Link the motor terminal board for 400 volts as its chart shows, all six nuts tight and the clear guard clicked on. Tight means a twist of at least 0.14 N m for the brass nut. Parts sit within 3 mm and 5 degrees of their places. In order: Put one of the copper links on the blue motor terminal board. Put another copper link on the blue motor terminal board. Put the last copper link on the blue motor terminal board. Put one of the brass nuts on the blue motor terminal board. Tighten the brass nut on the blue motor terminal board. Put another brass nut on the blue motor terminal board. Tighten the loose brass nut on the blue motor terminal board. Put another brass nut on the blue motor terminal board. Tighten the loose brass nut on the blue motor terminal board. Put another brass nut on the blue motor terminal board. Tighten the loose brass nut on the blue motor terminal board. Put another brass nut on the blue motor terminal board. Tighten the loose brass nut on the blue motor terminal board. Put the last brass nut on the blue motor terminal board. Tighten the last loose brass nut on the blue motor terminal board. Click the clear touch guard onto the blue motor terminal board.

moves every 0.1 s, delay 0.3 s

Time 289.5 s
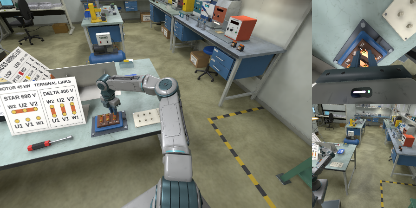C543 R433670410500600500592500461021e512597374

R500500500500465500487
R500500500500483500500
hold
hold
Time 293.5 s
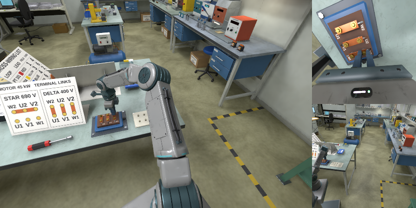C543 R433670410500600499497501600012e497574363

hold
hold
R501500500500487500500e506504503
R500500500500463500500
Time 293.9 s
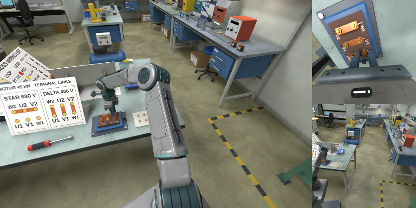C543 R433671410500600499497501600021e497574363

R501500500500446500500e512511508
R500499500500441500500
R500500500500441500500e511513508
R500500500500441500500
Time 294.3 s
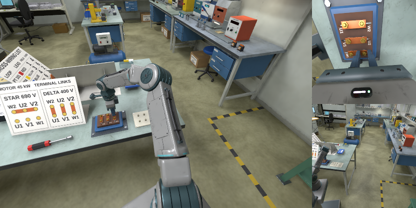C543 R433671410500600499462501592021e499576364

R501500500500441500500e510513507
R500500500500440500500
R500500500500440500500e508513506
R500500500500441500500
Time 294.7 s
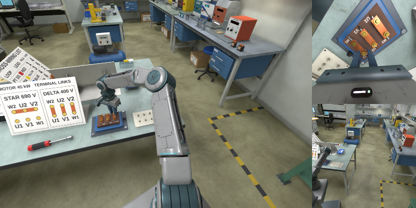C543 R433670410500600499404500529021e504581368

R500500500500441500500e507513506
R500500500501441500500
R500501500501440500500e506513505
R500500499500440499500
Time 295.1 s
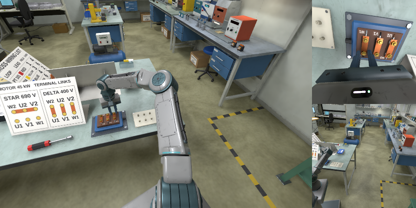C543 R433670410499600499423499436021e508587371

R500500500500441499500e504513504
R500500500500441500500
R501501500500441500500e505513504
R500500500500440500500
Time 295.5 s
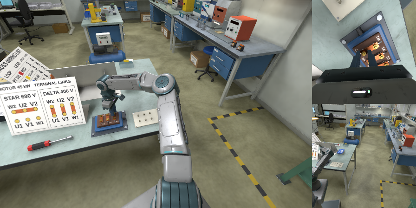C543 R433670410500600499490499400021e510591372

R500500500500447500500
R500499500501460500500e502506502
R500500500501475500487
R500501500500489500500
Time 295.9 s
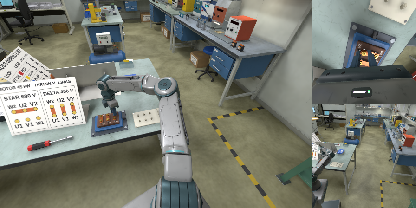C543 R433670410499600499570499429021e512596374

R500500500
hold
R500500500500514500500
R500500500500537500495e498496499
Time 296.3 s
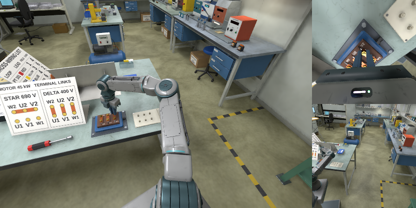C543 R433670410499600499589500454012e512598374

R500500500500553500500
R500500500500559500500
R500500500500560500500e497490497
R500500500500560500500
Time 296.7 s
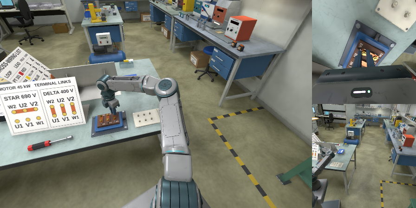C543 R433670410500600499567500426012e512597374

R500500500500559500500e495491497
R500500500500559500500
R500500500500560501500
R500500500500560501500e495488496
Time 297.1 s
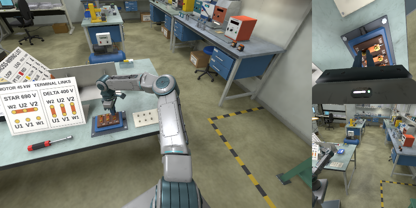C543 R433671410500600499474499403012e510591372

R500500500500560500500
R500500500500560500500e493489495
R500500500500559500500
R500500500500559500500e493488494
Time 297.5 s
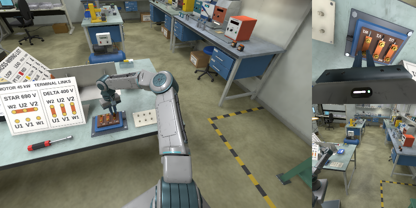C543 R433671410500600499414499449012e508587371

R500500500500560500500
R500500500500560501500e492487493
R500500500500560501500
R500500500500559500500e490489493
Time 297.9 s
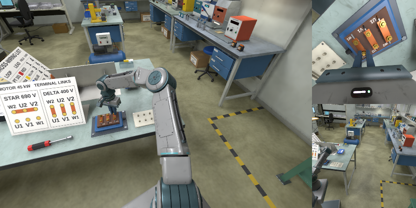C543 R433671410500600499411500545012e503581368

R500500500500554500500
R500500500500545500500
R500500500500535500500e493494495
R500500500500527500500
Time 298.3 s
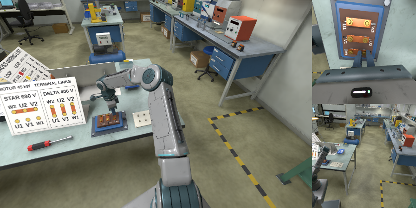C543 R433671410500600499467501594012e500577365

R500500500500521500500
R500500500500516500500
R500500500500511500500
hold
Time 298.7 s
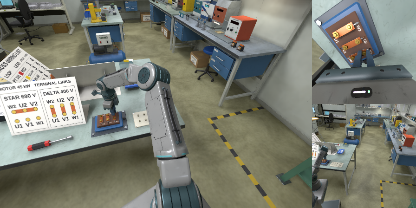C543 R433671410500600499514501599013e497574363

hold
R500500500500501500514
R500500500500501500508
hold
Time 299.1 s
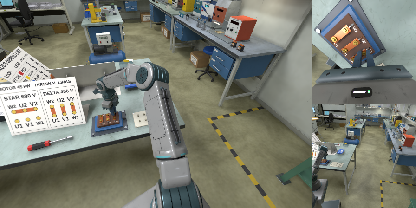C543 R433671410500600499526501597013e496573362

hold
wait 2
R500493500
R500486500
R500475500e505490495
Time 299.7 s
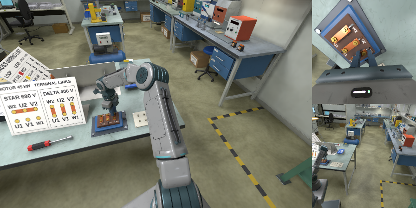C543 R433671410500600499527501596021e496573362

R500467500e506488493
R500462500e505485491
R500464499e503486491
R500472499e502490493
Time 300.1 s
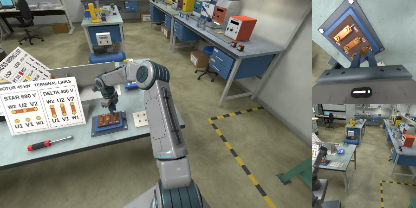C543 R433665410500600499527501596021e497570361

R500482500
R500491500
hold
hold
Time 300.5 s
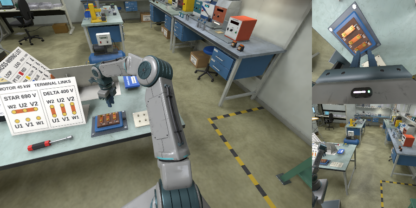C543 R433650410500600499527501596021e498564357

hold
hold
R503499499499499500500
R508498497498499501500
R514497495497499502500e510490495
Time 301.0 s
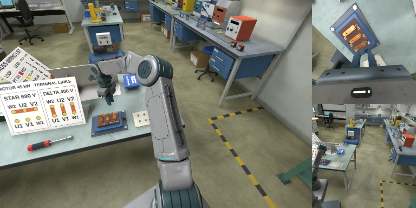C543 R433648410500600499527501596021e498564357

R519495492495499504500e512486491
R523493489493499505500e516484489
R529492488493500506500e520482487
R532490487493501508500e521479483
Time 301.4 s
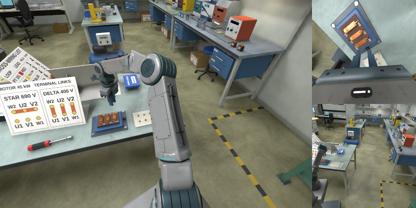C543 R437647408498600495525505597021e501562356

R535487485492502510500e522477479
R536485485493503512500e523476476
R537484486495505514500e523476472
R538483487497508515500e522476469
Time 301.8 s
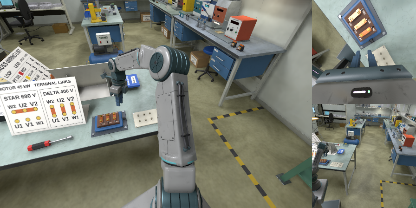C543 R450643403487598485525518595021e509554350

R539480489499510516500e520476465
R540478493502512517500e516477462
R540478497506515517500e513478460
R541477500509517516500e510480459
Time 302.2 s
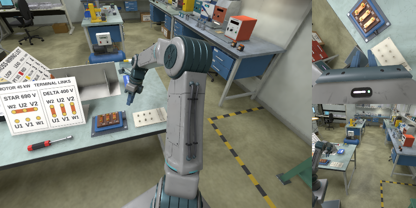C543 R466636397465592482529529591021e518543338

R544476502512519514500e505482458
R547475504514520512500e501484458
R549476504515521510500e498486460
R550477503516521507500
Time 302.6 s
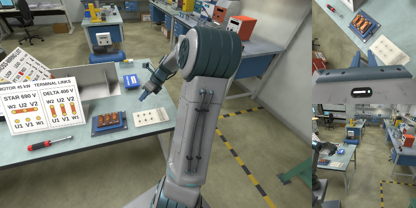C543 R483626396442581503543527586021e524534321

R550478502516521505500
R549480499515520503500
R546483497513519501500
R541485495511517500500
